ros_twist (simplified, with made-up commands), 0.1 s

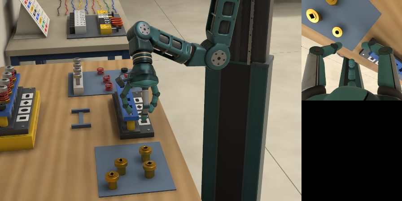R 322 -206 985, 4 -5 -100, -82 -58 0, 58, tips 0 -37 153, 32 19 152, -32 18 153. Base. Camera 1592 364 1627, -84 -36 -40, -38 92 -1

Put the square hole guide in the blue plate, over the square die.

twist: {linear: {x: 0.117, y: 0.075, z: 0.004}, angular: {x: -0.14, y: -0.13, z: 0.87}}
gripper: {position: 0.058}
thumb: {thumb_x: 0.000, thumb_y: 0.000, thumb_z: 0.000}
index: {index_x: 0.000, index_y: 0.000, index_z: 0.000}
middle: {middle_x: 0.000, middle_y: 0.000, middle_z: 0.000}
cmd_vel: {linear: {x: 0.000, y: 0.000}, angular: {z: 0.00}}
